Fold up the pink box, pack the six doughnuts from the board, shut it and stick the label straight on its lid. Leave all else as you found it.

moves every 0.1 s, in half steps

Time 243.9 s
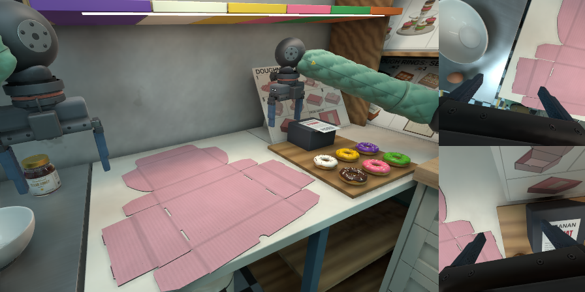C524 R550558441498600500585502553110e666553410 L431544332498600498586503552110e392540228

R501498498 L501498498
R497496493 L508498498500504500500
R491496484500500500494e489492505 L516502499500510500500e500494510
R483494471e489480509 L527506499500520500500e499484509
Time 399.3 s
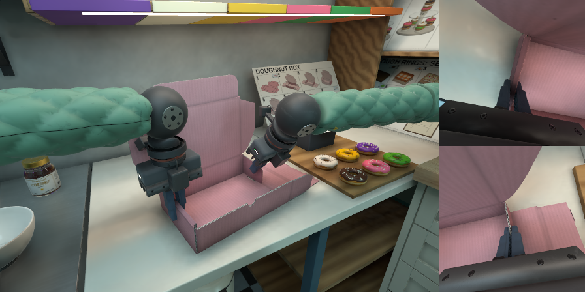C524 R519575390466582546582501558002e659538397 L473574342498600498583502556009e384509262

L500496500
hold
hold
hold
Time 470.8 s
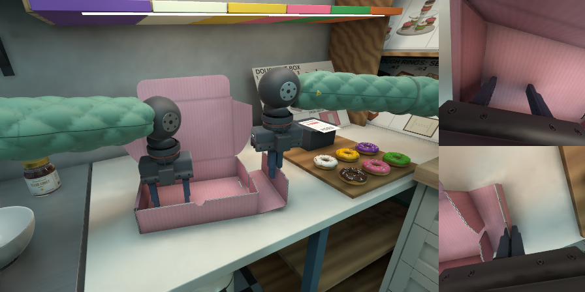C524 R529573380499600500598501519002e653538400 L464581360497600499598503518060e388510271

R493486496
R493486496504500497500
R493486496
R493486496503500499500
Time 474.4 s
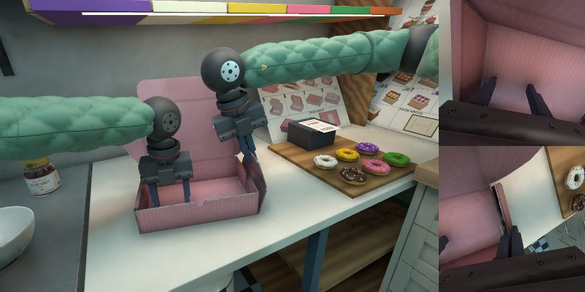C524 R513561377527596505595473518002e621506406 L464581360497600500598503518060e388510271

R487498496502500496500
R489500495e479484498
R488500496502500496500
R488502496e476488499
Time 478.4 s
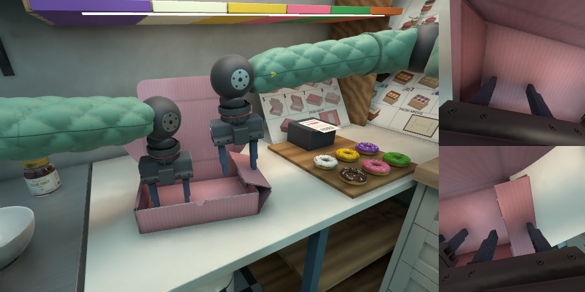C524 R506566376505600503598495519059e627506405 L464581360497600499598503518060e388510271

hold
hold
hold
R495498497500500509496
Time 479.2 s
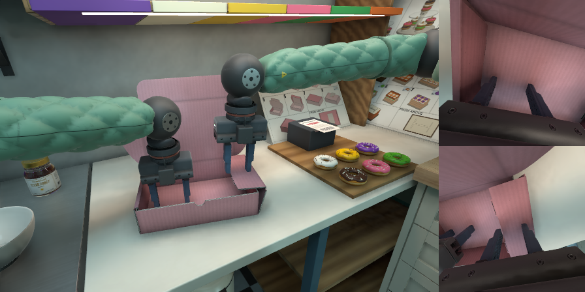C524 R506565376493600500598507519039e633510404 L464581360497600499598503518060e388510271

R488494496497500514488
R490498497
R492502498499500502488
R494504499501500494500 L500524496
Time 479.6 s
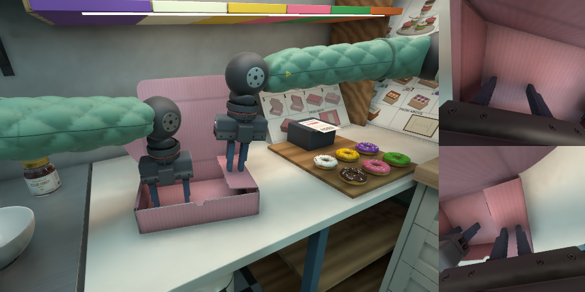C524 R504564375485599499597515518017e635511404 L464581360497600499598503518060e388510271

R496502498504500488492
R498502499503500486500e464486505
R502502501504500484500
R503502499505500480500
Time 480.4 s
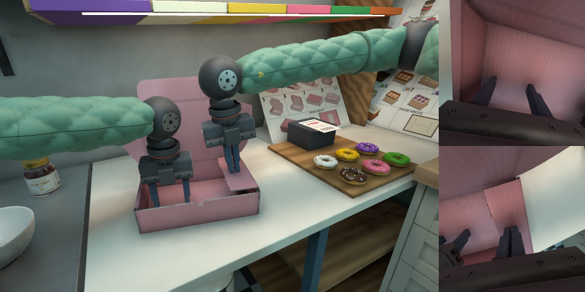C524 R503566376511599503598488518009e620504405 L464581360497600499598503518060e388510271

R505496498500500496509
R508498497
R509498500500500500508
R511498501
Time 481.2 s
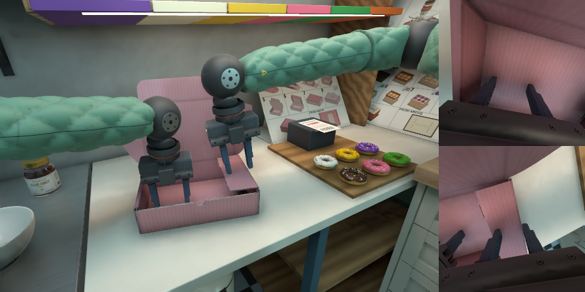C524 R506565376513599503597487518042e622504405 L464581360497600499598503518060e388510271

R511498501500500500508
R509498500
R509498500
hold
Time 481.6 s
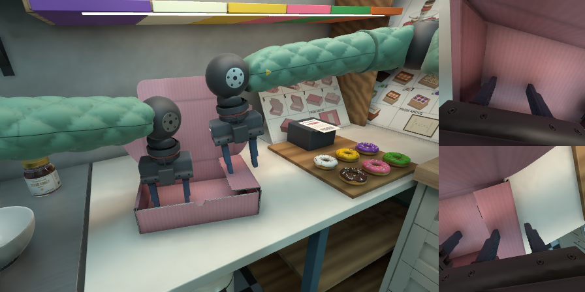C524 R508565376513599503597487519050e624504405 L464581360497600499598503518060e388510271

hold
hold
R498500499500500500506
R495500497500500504500
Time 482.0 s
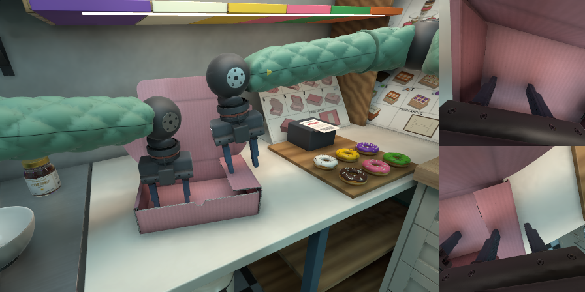C524 R508565376513599503597487519050e625504405 L464581360497600499598503518060e388510271

R495504497502500510509
R495508497505500512500
R497512496507500512496
R497512496508500511500e507506499
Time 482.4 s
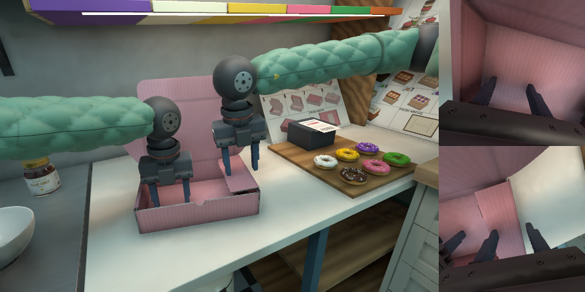C524 R508566376504600507598495518055e627506405 L464581360497600499598503518060e388510271

R496510498511500510500
R494510499511500510500
R496510498511498510492
R498512499513498509500
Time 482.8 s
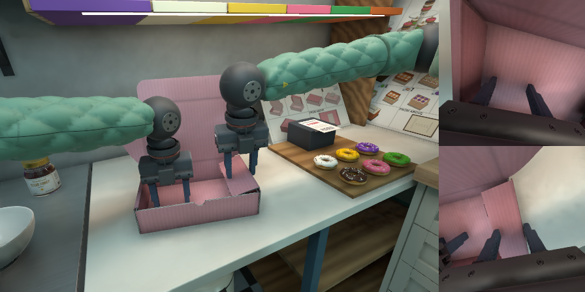C524 R507568376497599514598500518047e629506405 L464581360497600499598503518060e388510271

R497510501515500505500
R499510502515500505500
R499512502516500504491
R502512501516500504500
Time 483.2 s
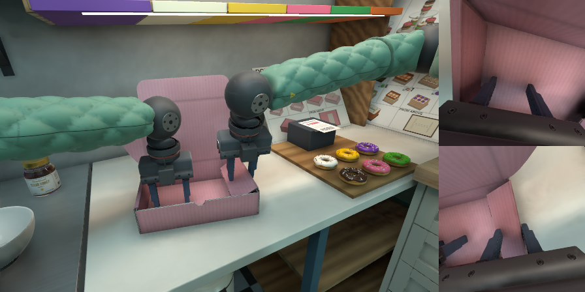C524 R508570376493597525598502519039e629506405 L464581360497600499598503518060e388510271

R499514502516500504500
R498514504518500504490
R501512503519500503500
R497498496496500500500
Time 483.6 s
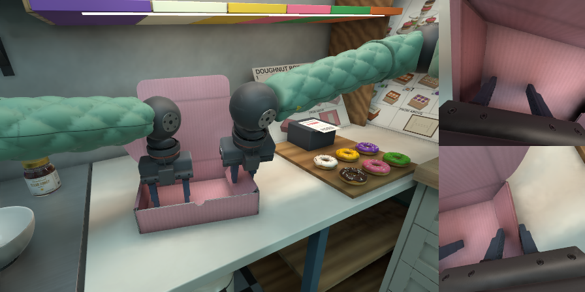C524 R509573376492592538598501519030e628506405 L464581360497600499598503518060e388510271

R496492496487500498500
hold
hold
hold
hold
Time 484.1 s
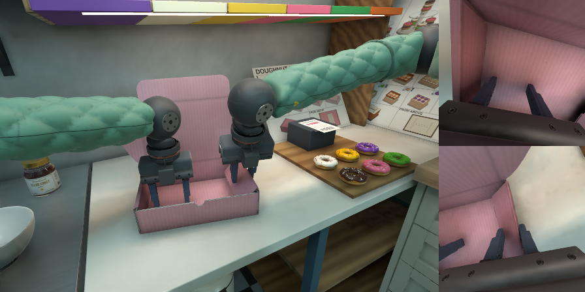C524 R508572376493594532598501519030e629507405 L464581360497600499598503518059e388510271

R497496496502500501500
R498498499508500502500
R500502500514500503492
R500504500520500505500
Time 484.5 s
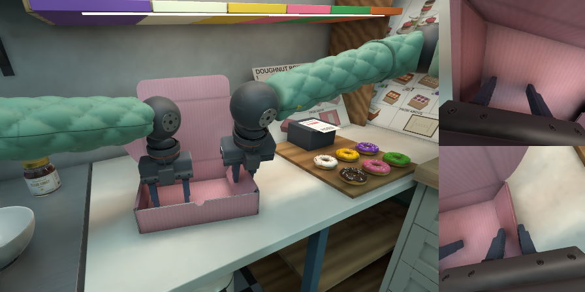C524 R509572376491592539598501519024e628506405 L464581360497600499598503518059e388510271

R497508501524500505490
R496510503524500505500
R496514504524500505490
R496516507524500505490
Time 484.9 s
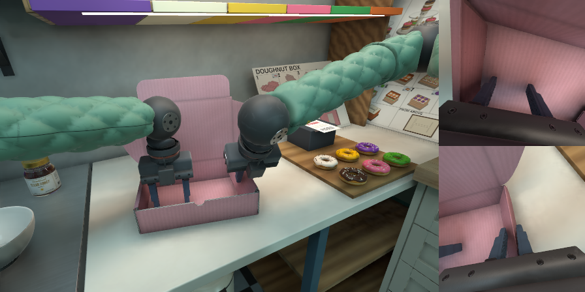C524 R510573376488583555598502520018e626506405 L464581360497600499598503519059e388510271

R496518507527500504494
R496518507521502504500
hold
R496512504502500501500
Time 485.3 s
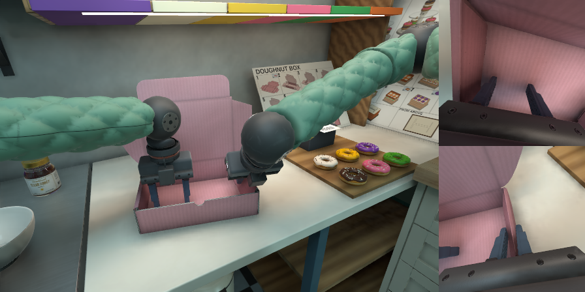C524 R510574376487576564598501519017e623506405 L464581360497600499598503519059e388510271

hold
hold
hold
hold
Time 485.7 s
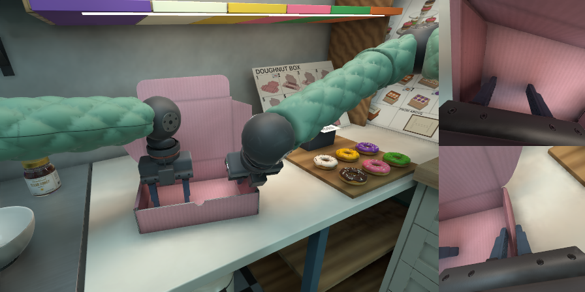C524 R510575376486576564598501520016e623507405 L464581360497600499598503519059e388510271

hold
hold
R495506502500500500492
hold
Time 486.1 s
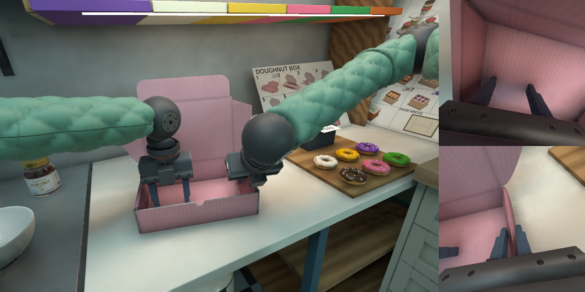C524 R510575376486576564598501520016e623507405 L464581360497600499598503519059e388510271

R496506503
R496506503500500500495
R496506503500500500493
hold
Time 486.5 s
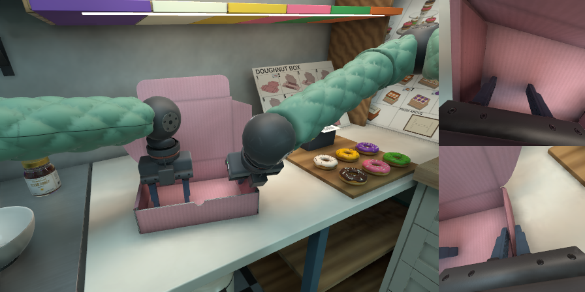C524 R510575376486576564598502520013e623507405 L464581360497600499598503519059e388510271

R497506501
R496508503
hold
hold
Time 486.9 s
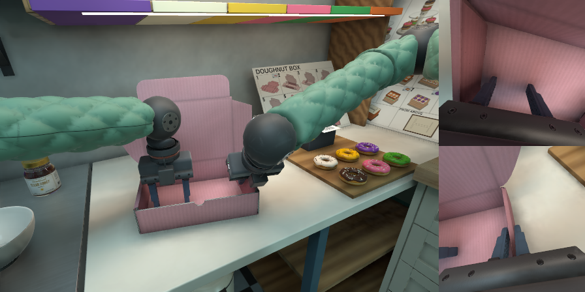C524 R511575376486576564598502520012e624507405 L464581360497600499598503519059e388510271

hold
hold
hold
hold
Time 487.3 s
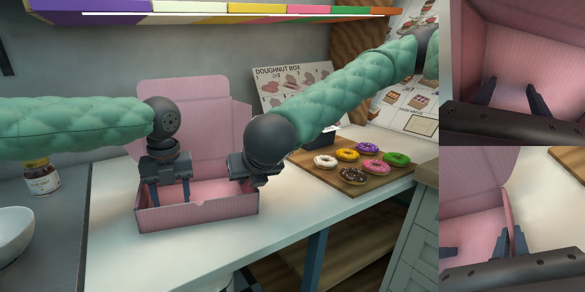C524 R511575376486576564598502520011e624507405 L464581360497600499598503519059e388510271

hold
R495510502
R495516502
R495520502
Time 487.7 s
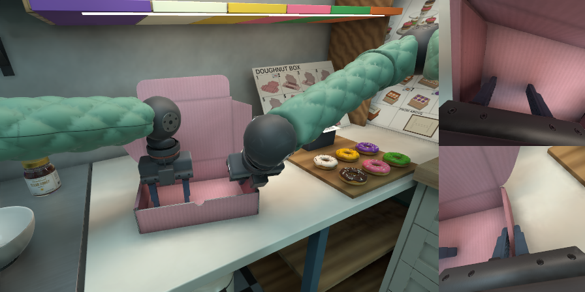C524 R511575376486575564598502520011e624507405 L464581360497600499598503519059e388510271

R495524502
R495524502e490510502
R495524502
R496522500
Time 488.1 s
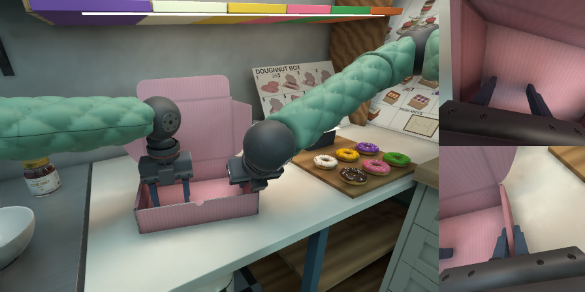C524 R511578377486575565598501520010e623508406 L464581360497600499598503519059e388510271

R496522500
R494520499
R494518499
hold
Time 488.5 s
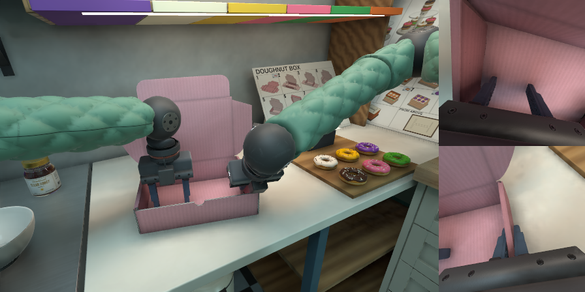C524 R511579377486575564598501520010e623509406 L464581360497600499598503519059e388510271

hold
hold
hold
R494514499500500500500
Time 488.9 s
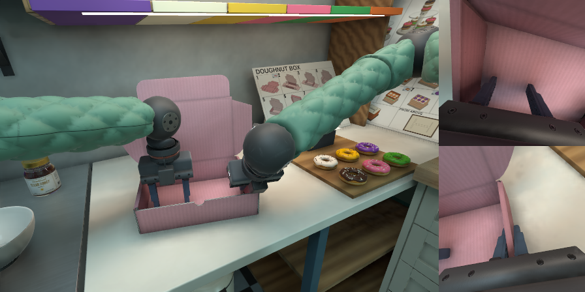C524 R511580377486576564598501520009e623509406 L464581360497600499598503519059e388510271

R494516499
R494518499
R494520499
R496520500
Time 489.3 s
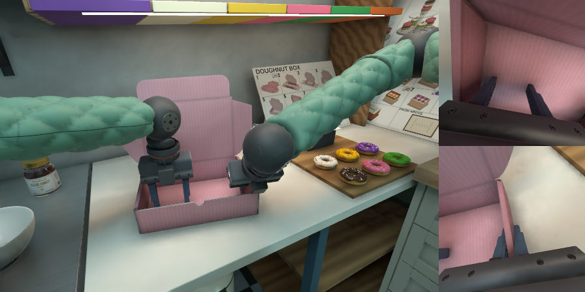C524 R511580377487577563598501519010e623509406 L464581360497600499598503519059e388510271

R496522500
R495522502
R495524502
hold
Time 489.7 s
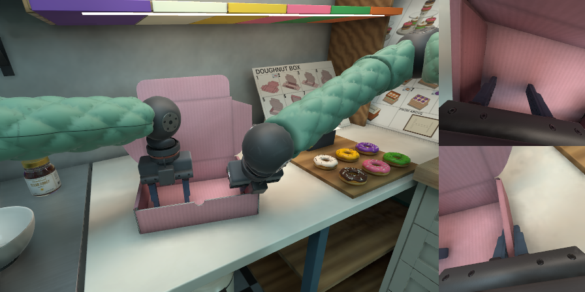C524 R511581377487578562598501519010e623509406 L464581360497600499598503519059e388510271

R494526504
hold
hold
R494522504
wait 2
R494518504506500501500 L503502495
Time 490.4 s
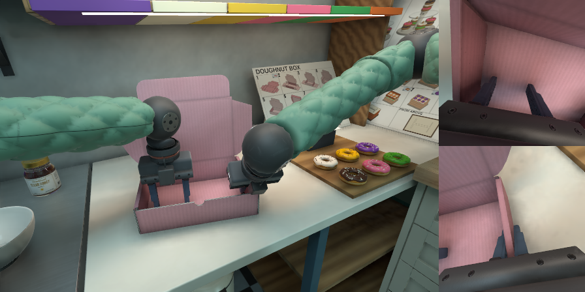C524 R511581376487578561598501519009e623510406 L464581360497600499598503519059e388510271

R494512504504500502500 L504478491498500499503
R496506503 L507442486500500500503
R499502502 L508408484500500500493e501458489
R500496500 L506394483501496498500
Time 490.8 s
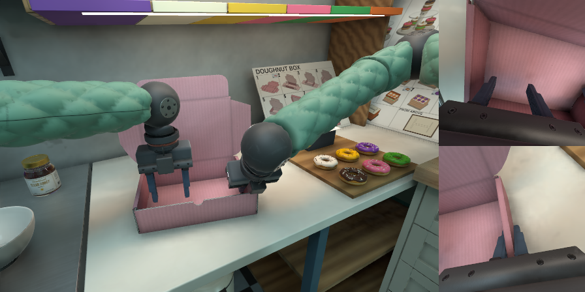C524 R510581377487579560598501520009e624510406 L464571359497600499598503519055e388505269

R500494500 L502406483497490496500
R500492500 L492434485495482493500
R500494500504500500500 L485466486492474489497e492496485
R497496501503498499500 L478482485493470487507
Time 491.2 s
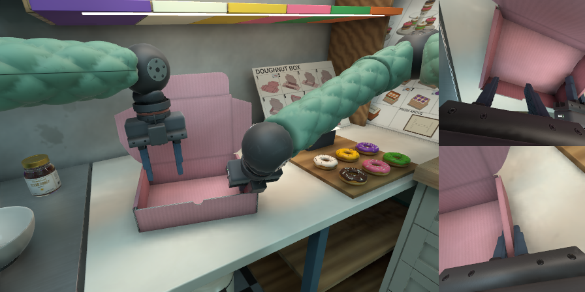C524 R511580377487577562598501520009e623509406 L464557356502600496595499530052e387500264

R496498503502494501500 L478486485493468487500
R495498506502490501500 L478490485492468489500
R496498509502488501500 L480488486490468488497
R496498512500488500500 L480488486491470487500
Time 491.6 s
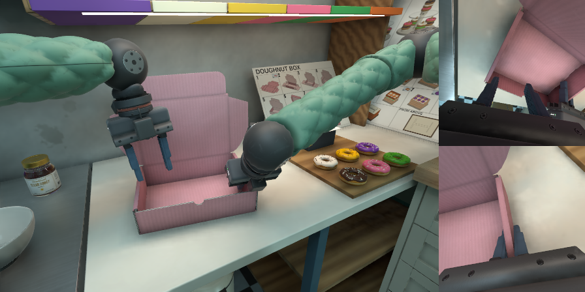C524 R510580378483577562597501524009e626509405 L460555353511599492587494549052e384500258

R496498513500488500500 L478488487493468488496
R494498513500488500500 L481488488492470489500e492508480
R493498510502486501500 L481486488492470489500
R493498510502486501500 L481486488493470488500
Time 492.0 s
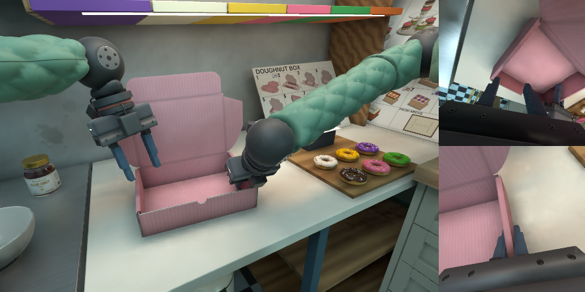C524 R508580381477577560594501534009e630509405 L457552350523597490571491570048e381502252

R493498510500488500500 L481486488493468488497
R493500510500488500500e512498499 L479488489493468487507
R496498509500490500500 L480486490492470489500
R497498505500492500500 L480486490490470488500
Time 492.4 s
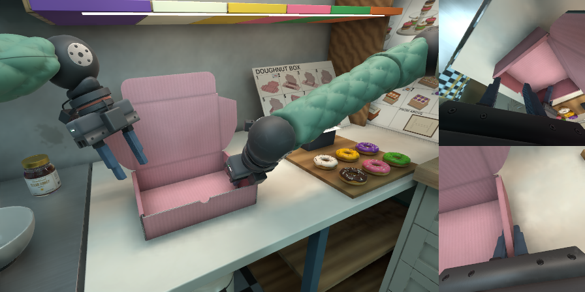C524 R507580383472577557591501542009e633508404 L453549349533594491554489583045e379503245

R498498504502494501500 L484486492492472489500e492506480
L489492495495482493500
R500498500 L497494496499492497503
hold
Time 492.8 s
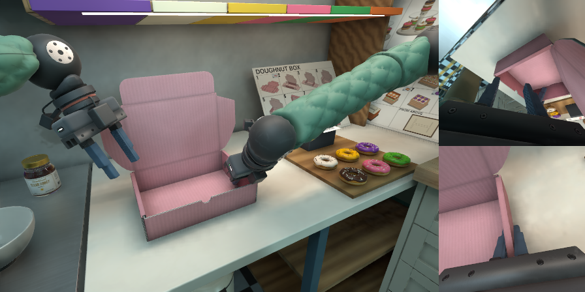C524 R507580384471577557589501545009e634508404 L451547348540591492539491591048e377503241

L503498499500500500495
hold
hold
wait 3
R503500499 L504498497
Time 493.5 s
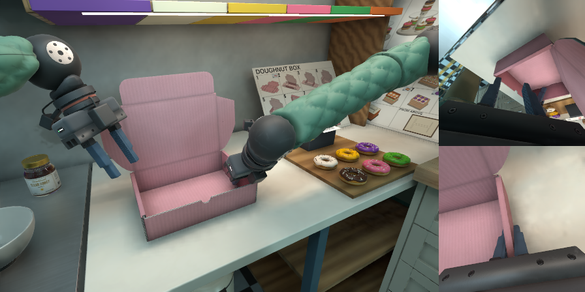C524 R507580384471577557589501545009e634508404 L451547348540591492539491592043e377503241

hold
L503496499
hold
hold
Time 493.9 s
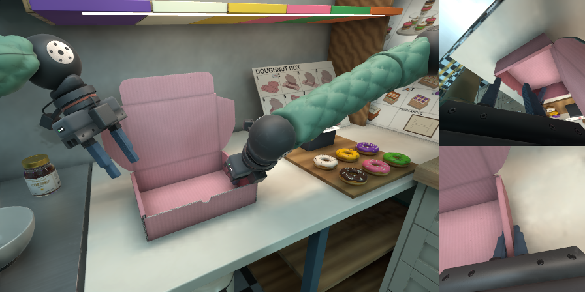C524 R507580384471577556589501545009e634508404 L451547348540591492539491592043e377503241

R503496499502500501509 L499496497500496500500
R501494498502500501517 L497496496499492497503
R502488496500500500500 L492492494496488494500
R504480493496500498500 L489490495495484493496
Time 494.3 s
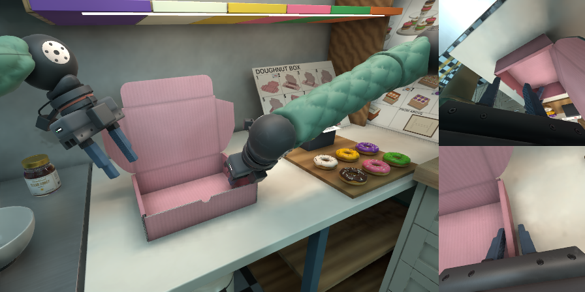C524 R507579384471577556589501545026e634507404 L450547348542590493534491594046e377504239

R505464489493500496500 L487490494495480493500
R508450484489500495508 L487492494496480494494
R511438478484500492500 L487490494496480494500
R515432478480502490506 L489488495495482493500
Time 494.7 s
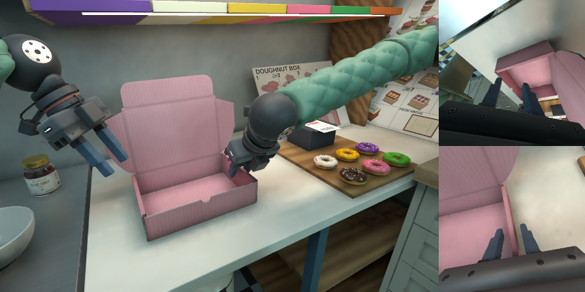C524 R508570382474583550589501545034e636502403 L448545347547588497520493598040e376505235

R529434487479510492500 L489488495495480493500
R541442498481518493507 L489490495495480493500e497502487
R555456507483524494500e538484486 L489490495495482493500
R564466511482526496508 L489488495495482493503
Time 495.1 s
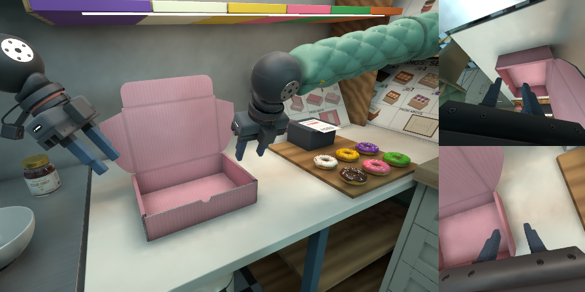C524 R514559381482589541593502537047e643496400 L446543347552586500508496600040e375505230

R573482516481526497500 L487488494495480493500
R575496519483526498507 L487488494496480494494
R579504521482528500500e571522479 L489490495497480492500
R578506523482526500507 L489490495496482491500
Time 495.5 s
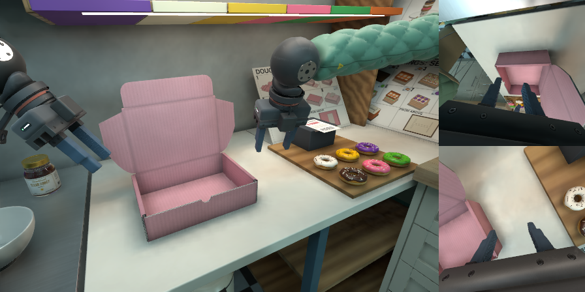C524 R528556385490594532598504518062e659499395 L443541346556583505493499600041e374506225

R580504524482526500500 L487490494495482493500
R581504525483526498508 L489490495495480493500e498500490
R581504525483526498500 L489490495495480493500
R580504524482526500507 L487490494495482493500
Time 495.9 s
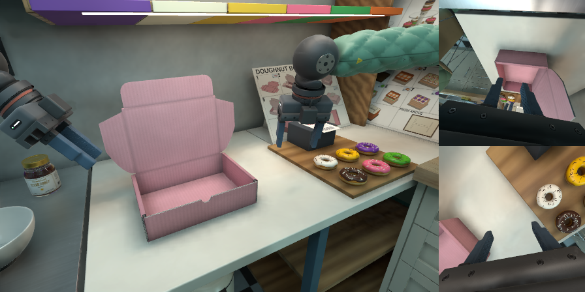C524 R547558393496598519600505495077e676504388 L441539346560579510478504597036e373506220

R578504523484526501500 L487492494496482494503
R580500524485526499506e561520463 L487490496496480494497
R572500522485524499500 L487490496496482494500
R564500520485522499503 L487492494496484494500
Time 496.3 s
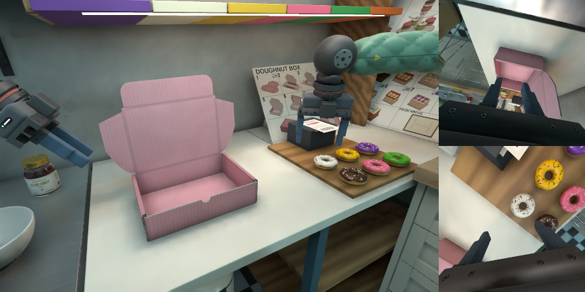C524 R563559398498600508597504477090e691509379 L438537346562577516465509593036e373507216

R548502515489516499500 L489492495496488494500
R534500508491512500500 L494496495497492496500
R519498503
L499498497500498500500
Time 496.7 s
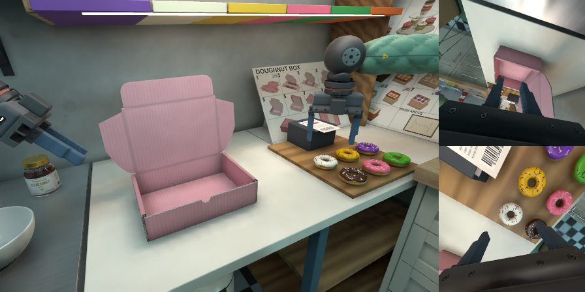C524 R571559401498600502595502468093e697512375 L437536345563576519460511591033e373507214

hold
hold
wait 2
R499496497 L499496497
L497496496
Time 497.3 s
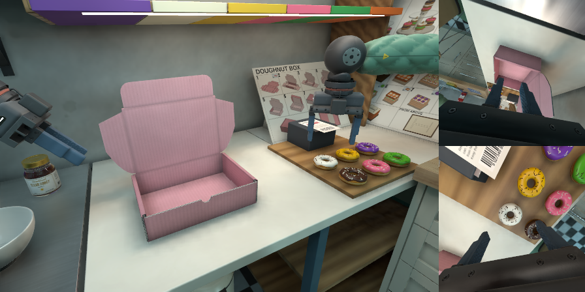C524 R571559402498600502595502468093e697512375 L436536345563576519459511591033e373507214

R499496497
hold
hold
R500520504500500500497
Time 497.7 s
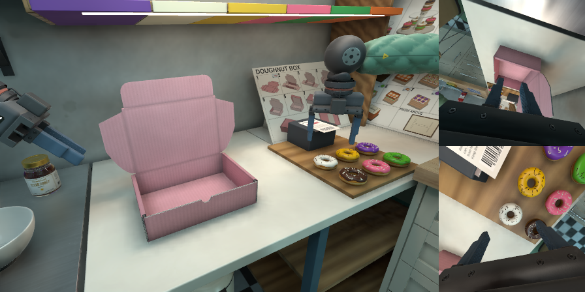C524 R571560402498600502595502468093e697512375 L436536345563576519459511591033e373507213

R500544509500500500508
R502558510 L501498498
R502558505e488508510
R502556501502500501497
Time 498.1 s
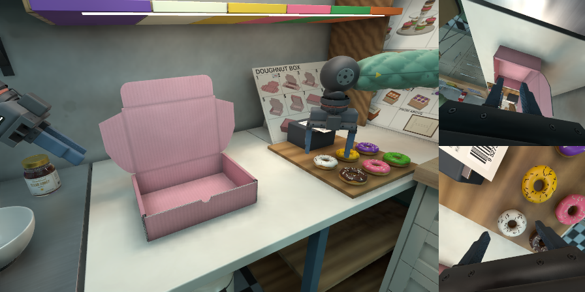C524 R571572404499600501595502468091e696515376 L436536345563576519459511591033e373507213

R501552498
R504532497
R501510498500500500496
R501496498500500500508
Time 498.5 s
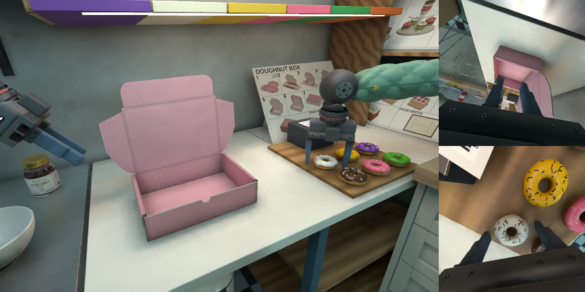C524 R571578404498600502595502468087e696516376 L436536345563576519459511590033e373507213

R499496497500500500497
hold
hold
R501496498501500498497
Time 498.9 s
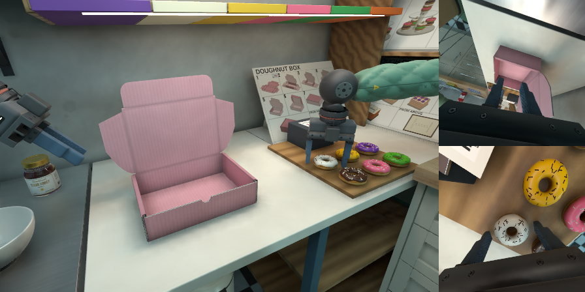C524 R571578404498600502595502468082e696516376 L436536345563576519459511591033e373507213

hold
R499496497500500500497
hold
R501496498500500500497
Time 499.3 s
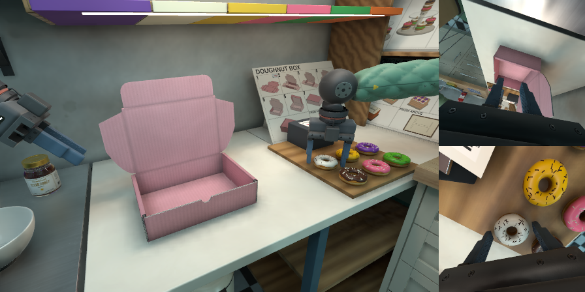C524 R571578404499600502595502468076e696516376 L436536345563576519459511591033e373507213

hold
R499498497500500500497
R499498497
R501496498500500500497
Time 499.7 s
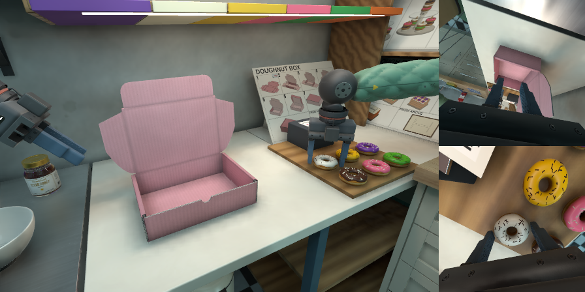C524 R571578404499600501595502468070e696516376 L436536345563576519459511591033e373507213

R501496498
R499496497502500501497
R499498497
R501498498500500500497
